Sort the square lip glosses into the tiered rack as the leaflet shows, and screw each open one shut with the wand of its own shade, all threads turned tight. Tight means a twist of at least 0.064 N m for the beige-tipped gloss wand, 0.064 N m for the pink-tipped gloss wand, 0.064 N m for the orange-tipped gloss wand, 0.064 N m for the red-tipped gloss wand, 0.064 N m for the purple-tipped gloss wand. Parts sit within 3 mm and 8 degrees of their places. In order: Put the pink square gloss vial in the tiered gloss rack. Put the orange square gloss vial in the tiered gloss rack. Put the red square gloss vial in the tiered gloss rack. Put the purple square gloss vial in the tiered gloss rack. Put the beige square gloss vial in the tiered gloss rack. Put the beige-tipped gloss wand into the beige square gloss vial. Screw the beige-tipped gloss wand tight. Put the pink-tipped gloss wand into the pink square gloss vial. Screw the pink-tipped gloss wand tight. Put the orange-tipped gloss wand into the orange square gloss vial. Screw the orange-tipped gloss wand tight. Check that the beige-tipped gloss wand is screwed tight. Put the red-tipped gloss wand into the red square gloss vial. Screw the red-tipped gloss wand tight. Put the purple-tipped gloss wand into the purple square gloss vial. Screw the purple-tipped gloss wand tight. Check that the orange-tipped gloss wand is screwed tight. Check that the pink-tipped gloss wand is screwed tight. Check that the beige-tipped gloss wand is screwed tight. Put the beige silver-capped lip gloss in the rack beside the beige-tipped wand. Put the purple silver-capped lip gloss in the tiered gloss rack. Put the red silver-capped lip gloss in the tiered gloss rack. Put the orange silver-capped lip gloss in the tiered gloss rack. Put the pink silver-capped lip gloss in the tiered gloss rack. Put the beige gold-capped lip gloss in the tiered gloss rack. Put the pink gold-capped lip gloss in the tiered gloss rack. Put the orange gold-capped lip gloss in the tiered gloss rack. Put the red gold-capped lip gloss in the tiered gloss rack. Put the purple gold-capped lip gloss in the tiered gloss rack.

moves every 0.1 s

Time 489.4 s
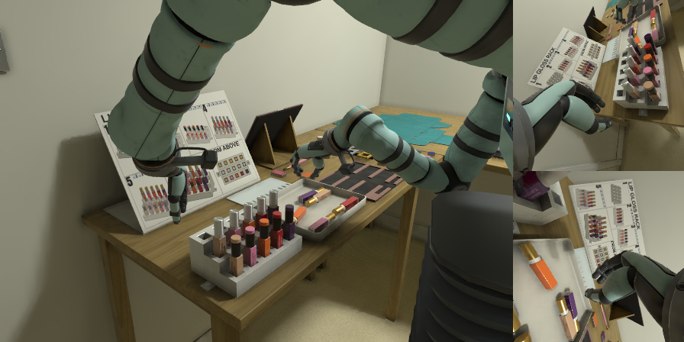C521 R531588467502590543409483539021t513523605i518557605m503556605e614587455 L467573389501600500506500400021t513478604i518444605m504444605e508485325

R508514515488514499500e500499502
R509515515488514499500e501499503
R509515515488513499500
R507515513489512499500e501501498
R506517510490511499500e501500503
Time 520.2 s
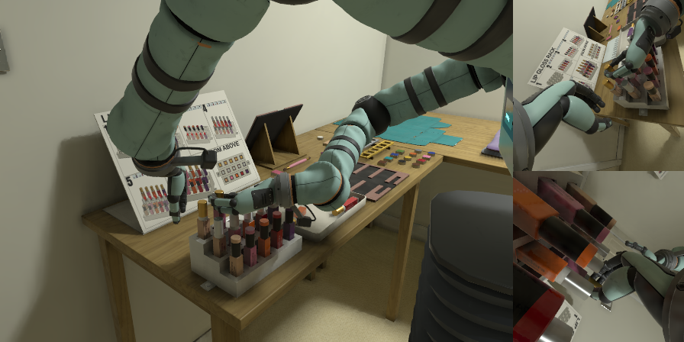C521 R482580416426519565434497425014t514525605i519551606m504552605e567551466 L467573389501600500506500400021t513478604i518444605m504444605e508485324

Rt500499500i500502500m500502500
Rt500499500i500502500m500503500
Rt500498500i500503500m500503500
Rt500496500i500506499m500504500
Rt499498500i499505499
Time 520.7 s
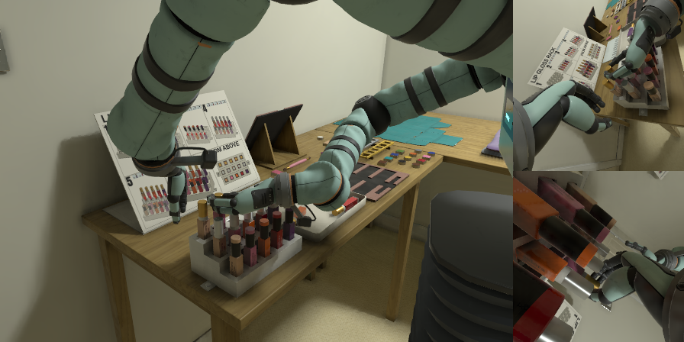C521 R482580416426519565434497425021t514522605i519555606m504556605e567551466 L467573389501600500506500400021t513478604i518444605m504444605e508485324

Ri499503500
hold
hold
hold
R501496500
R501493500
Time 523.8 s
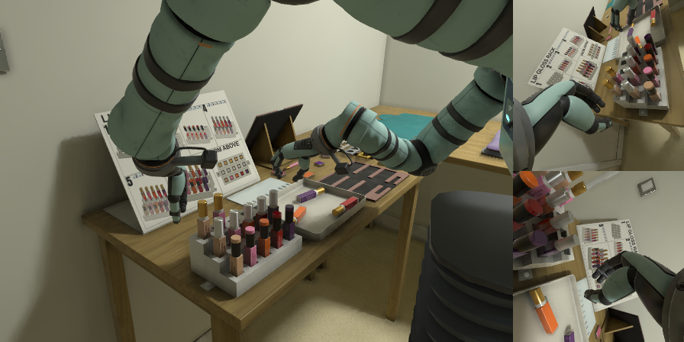C521 R518583450488591540404479519024t513521605i517557606m504557605e601578468 L467573389501600500506500400021t513478604i518444605m504444605e508485324

R503515502487511498500
R503517501487511498500
R503517501487511498500e503506488
R503517501486511498500
R502517501486511498500
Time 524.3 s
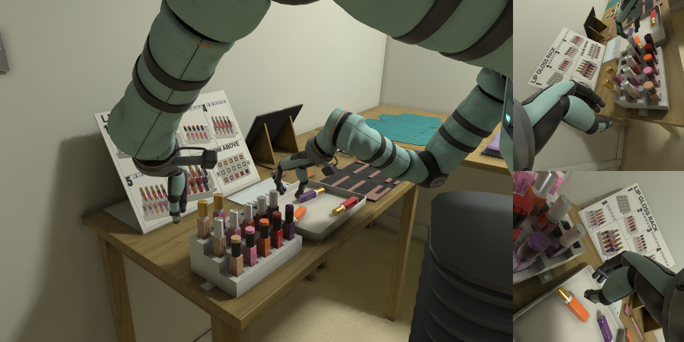C521 R519593450499599516410492543024t513521605i517557606m504557605e604583460 L467573389501600500506500400021t513478604i518444605m504444605e508485324

R502517501489510498500
R502518500492507499500
R502518500
R501517501499501500500e504498507
R501513501
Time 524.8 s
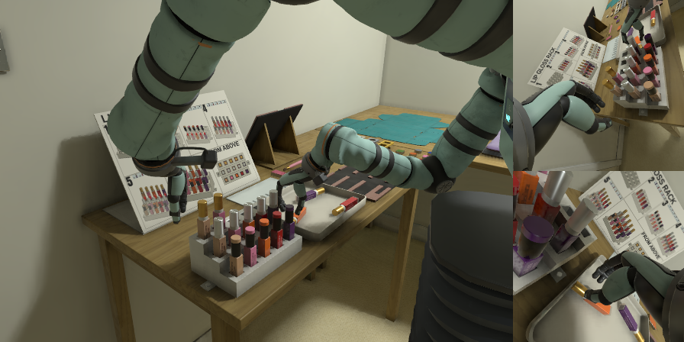C521 R520604450502600503416500554024t513521605i517557606m504557605e606584458 L467572389501600500506500400021t513478604i518444605m504444605e508485324

R501507499
hold
R501499500
hold
hold
R502501500
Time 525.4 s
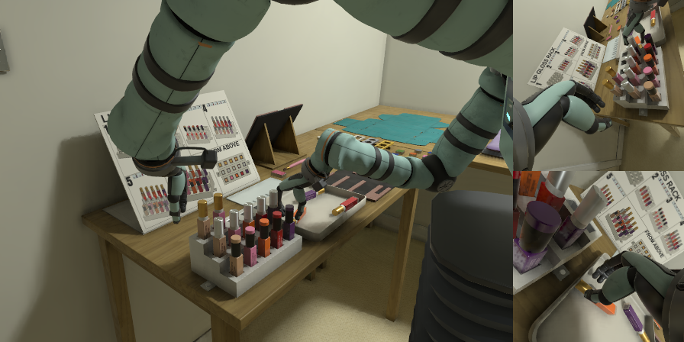C521 R520606450502600503416500554024t513521605i517557606m504557605e607584458 L467573389501600500506500400021t513478604i518444605m504444605e508485325

R502504500
R502505499500500499500
R502506499
R502506500
R501505500
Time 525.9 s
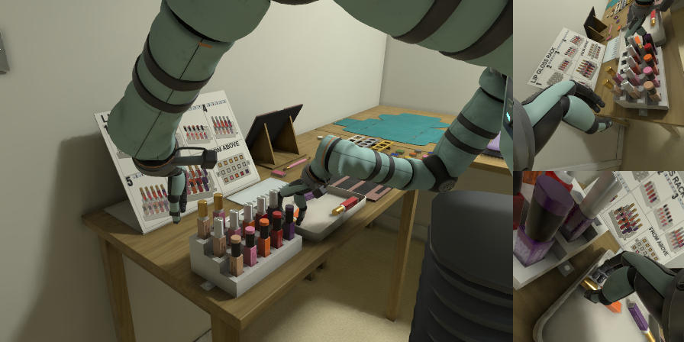C521 R520610450503600503416501554024t513521605i517557606m504557605e608584459 L467573389501600500506500400021t513478604i518444605m504444605e508485325

R501503500
R501501500
R501500500
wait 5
R500499500
hold
hold
hold
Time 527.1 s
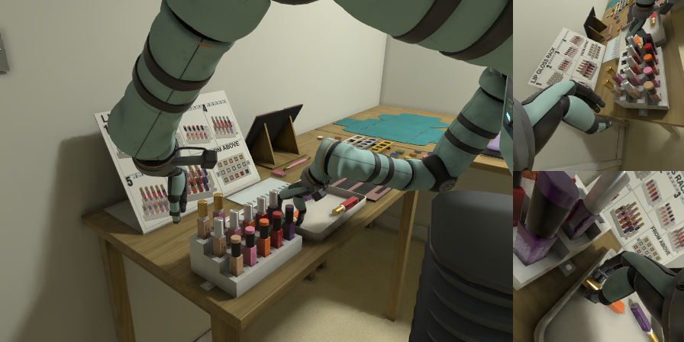C521 R520612450503600503416501554024t513521605i517557606m504557605e608584459 L467573389501600500506500400021t513478604i518444605m504444605e508485325

Rt500506500i500493500m500495500
hold
Ri500492499m500495500
Rt500501500i500496499m500495500
Rt500505499i500495499m500499500
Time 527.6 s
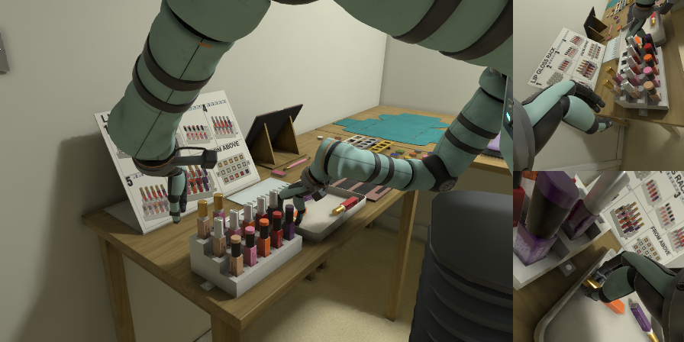C521 R520611450503600503416501554015t513524605i517551606m504552606e608584459 L467573389501600500506500400021t513478604i518444605m504444605e508485325

Rt501513496i500492497m500498498
Rt502519494i500489496m500496498
Rt502519493i499488495
Ri499487495m500494498
R501497499
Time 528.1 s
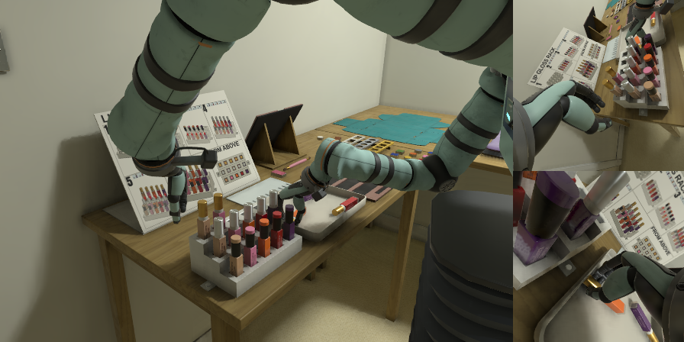C521 R520611450503600503416501554012t513526604i518551606m504552605e608584459 L467573389501600500506500400021t513478604i518444605m504444605e508485325

R501496499
R501494500
R501490500
R501487500
R501487500
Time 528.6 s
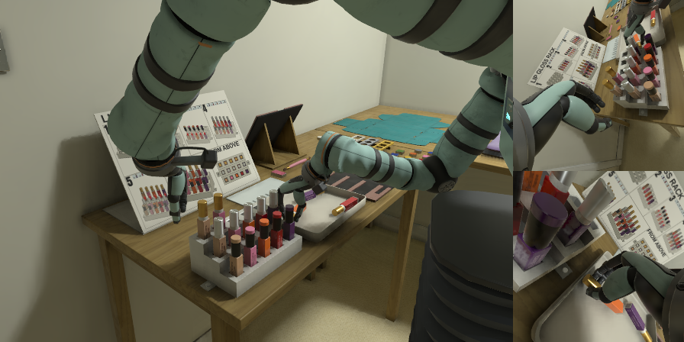C521 R520607449503600503416501554012t513526604i518550606m504552605e608584458 L467573389501600500506500400021t513478604i518444605m504444605e508485325

R500486501497501503500e498499503
R500484502491501507500
R501483503487502509500
R501483503486502509500
R500483503486502510500
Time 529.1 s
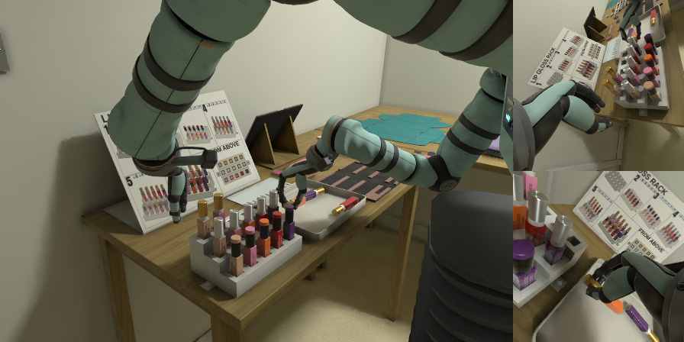C521 R519599450489598483417500556012t513526604i518550606m504552605e611585460 L467572389501600500506500400021t513478604i518444605m504444605e508485324

R500483503486502510500
R499482502486502510500
R499482502485502511500e509500506
R498482502485502511500
R498483502485502510500
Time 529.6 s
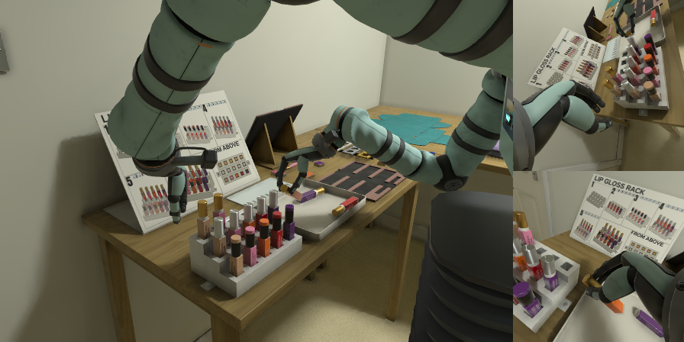C521 R517589450469585458419500559012t513526604i518550606m504552605e616585462 L467573389501600500506500400021t513478604i518444605m504444605e508485324

R498484502485502510500
R497484501486502510500
R497484501486502510500
R497485501486502511500
R497485501485502511500
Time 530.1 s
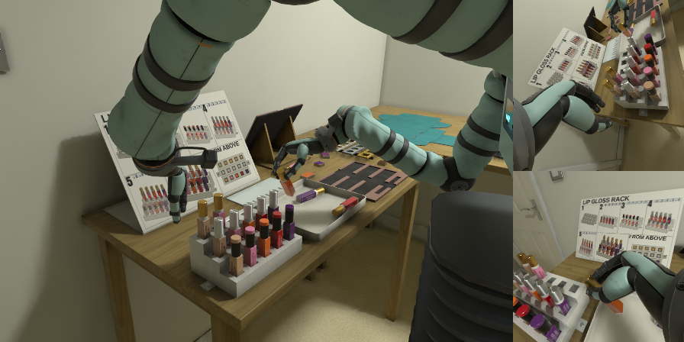C521 R514580451452563438422502562012t513526604i518550606m504552605e620586461 L467573389501600500506500400021t513478604i518444605m504444605e508485324

R497486501485502510500
R497487500486502510500
R497489500486503510500
R497492500485502510500
R496493500485502511500
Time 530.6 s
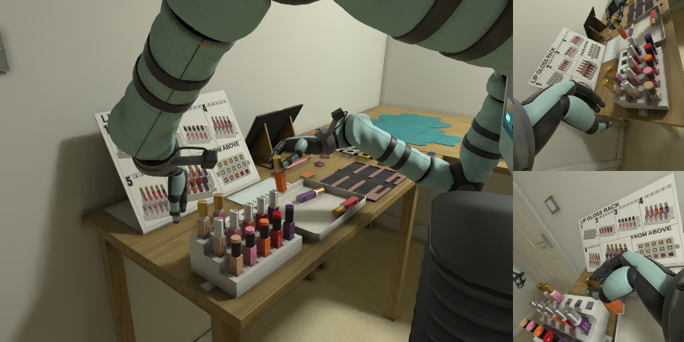C521 R512574451441533426423505564012t513527604i518550606m504552605e623588457 L467573389501600500506500400021t513478604i518444605m504444605e508485325

R496493501486503511500
R497494500487502509500
R498495500489502508500e503499503
R499496500492502506500t503518494m500494497
R500497500495501503500e501498506
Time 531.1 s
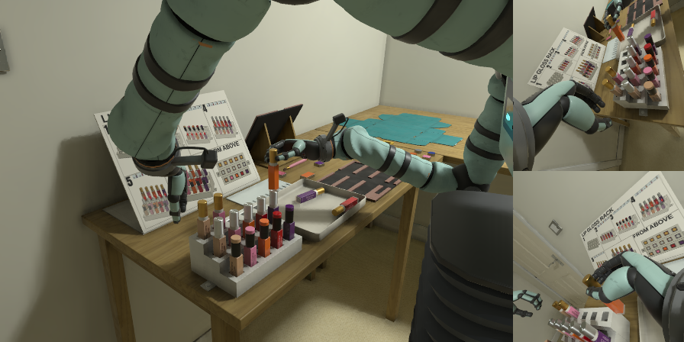C521 R510571451435508425425507566012t513526604i518550606m504552605e625589455 L467573389501600500506500400021t513478604i518444605m504444605e508485325

hold
hold
hold
R498498496500499501500
R494498490
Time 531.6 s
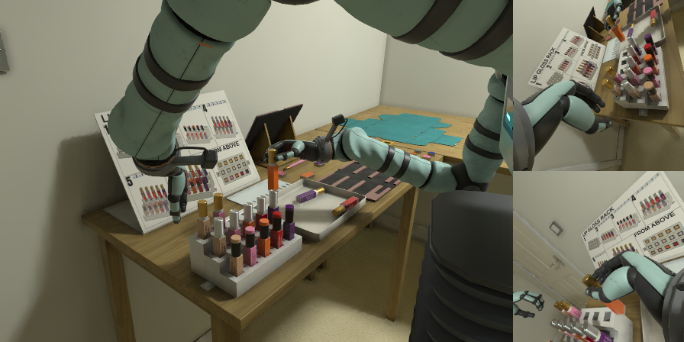C521 R509571450435507424425507565012t513526604i518550606m503552605e625588457 L467573389501600500506499400021t513478604i518444605m504444605e508485325

R488499483500499502500
R483499477499499503500e483499496
R480499473e481498499
R478499473e478497497
R478499473e477497494
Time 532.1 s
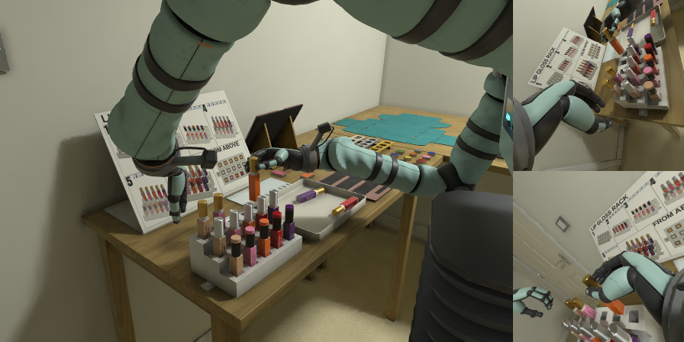C521 R497571436436504423424505564012t513526604i518550606m503552605e616588454 L467573389501600500506499400021t513478604i518444605m504444605e508485325

R479499472e477497490
R480500473
R483501477
R490503486
R497505495
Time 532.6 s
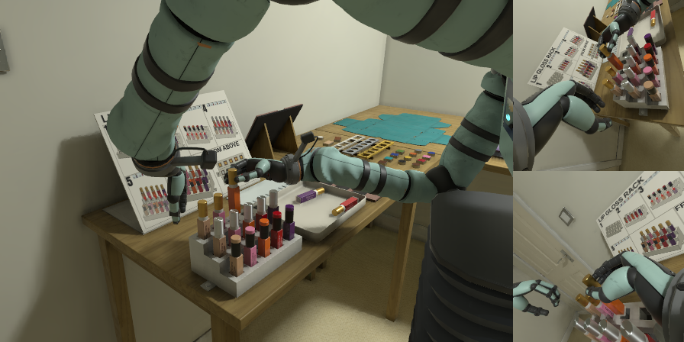C521 R488573425436504423424506564012t513526604i518550606m503552605e607587446 L467573389501600500506500400021t513478604i518444605m504444605e508485325

R501505499
R502503501
hold
R501499500
hold
hold
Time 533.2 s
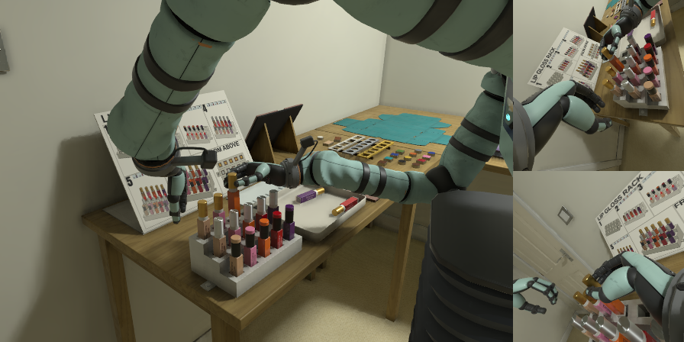C521 R488574424436504424424506564012t513526604i518550606m503552605e607587446 L467573389501600500506500400021t513478604i518444605m504444605e508485324

R501499500501501501500
R501499500502503502500
R500500500
R500501500
R501501500
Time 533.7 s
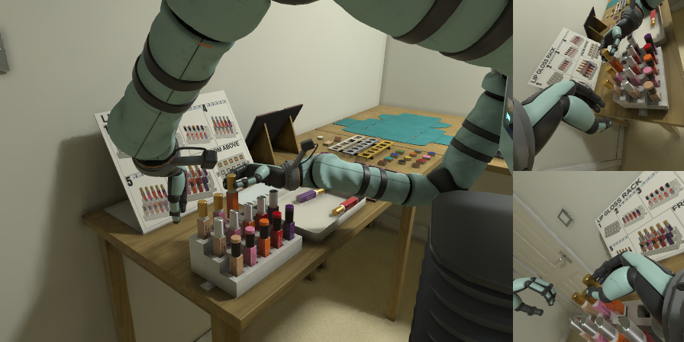C521 R488575424434505425425503567012t513526604i518550606m503552605e607587444 L467573389501600500506500400021t513478604i518444605m504444605e508485325

R502501500
R502502500
R501503501
hold
R501499500
hold
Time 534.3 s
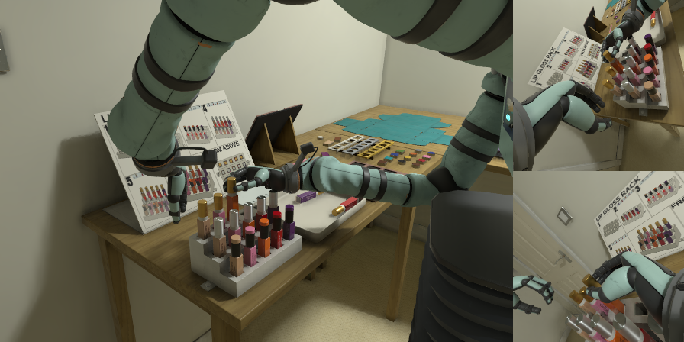C521 R488577424434505425425503566012t513526604i518550606m503552605e607587445 L467573389501600500506500400021t513478604i518444605m504444605e508485325

hold
R502501500
R502503500
R501504501
R501503501
hold
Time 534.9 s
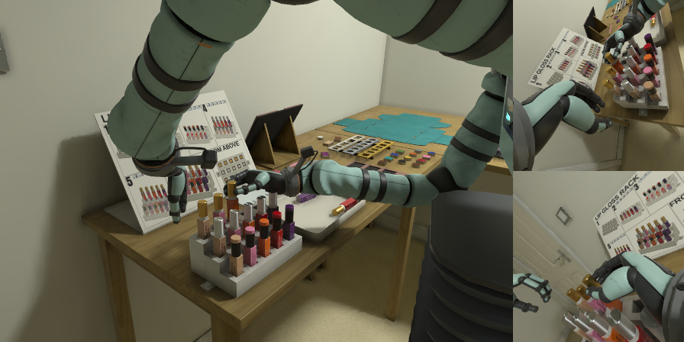C521 R488579425434505425425503567012t513526604i518550606m503552605e607587446 L467573389501600500506500400021t513478604i518444605m504444605e508485325

hold
hold
Rt501509497i499493498m500498499
Rt501500500i500499500m500499500
Rt500499500i500501500m500501500
Rt500499500i500502500m500502500
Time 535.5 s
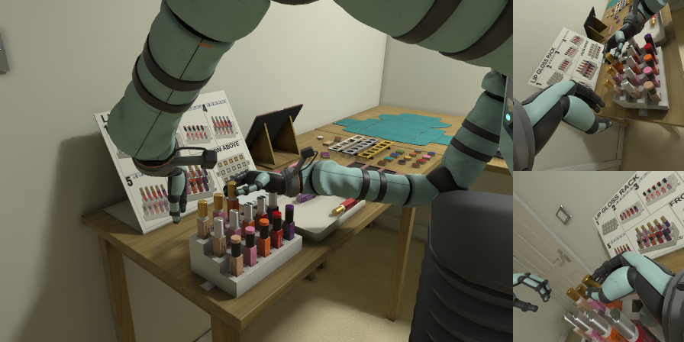C521 R488579425434505425425503566016t513524605i518552606m503553605e607587446 L467573389501600500506500400021t513478604i518444605m504444605e508485325

Rt500499500i500502500m500503500
Rt500498500i500503500m500503500
Rt500496500i500506499m500504500
Ri500505499
R501499500t500498500
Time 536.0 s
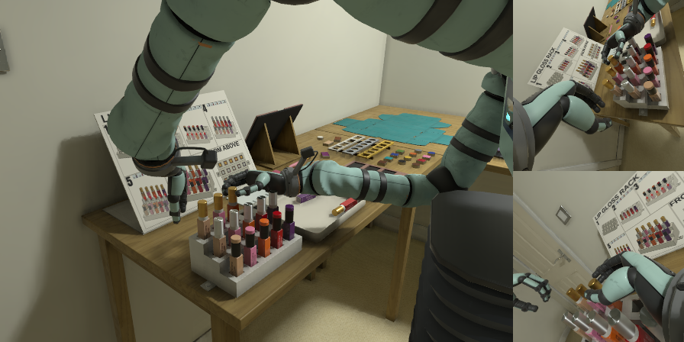C521 R488579425434505425425503566025t513521605i518558605m503558605e607587446 L467573389501600500506500400021t513478604i518444605m504444605e508485325

Ri500501500
hold
hold
hold
hold
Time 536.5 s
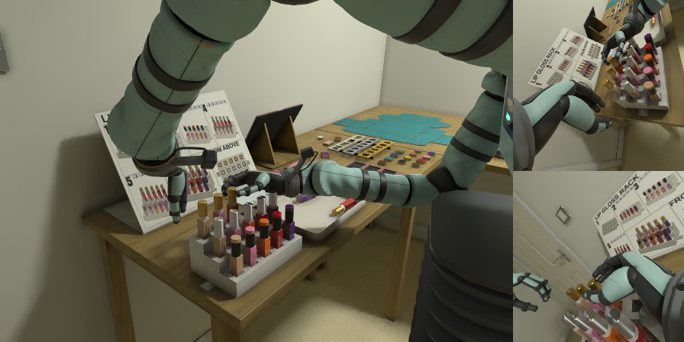C521 R488579425434505425425503566025t513520605i518558605m503558605e607587446 L467573389501600500506500400021t513478604i518444605m504444605e508485325

hold
hold
R503496501
R504493502
R505489505
